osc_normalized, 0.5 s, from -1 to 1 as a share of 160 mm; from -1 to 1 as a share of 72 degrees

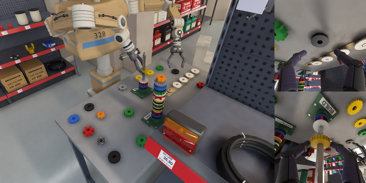R 393 17 176, 40 31 -86, -62 79 0, 51, tips 0 -34 146, 0 34 146. L 413 365 55, 36 -34 -87, 69 72 0, 74, tips 0 46 146, 0 -45 147. Base. Camera 987 -646 754, -53 55 -65, 71 70 1

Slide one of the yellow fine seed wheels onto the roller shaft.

[0.001, -0.001, -0.297, 0.000, 0.000, 0.000, 0.43, 0.000, 0.000, 0.000, 0.000, 0.000, 0.000, 0.000, 0.000, 0.000, 0.000, 0.000, 0.000, -0.18, 0.000, 0.000, 0.000, 0.000, 0.000, 0.000, 0.000, 0.000, 0.000]
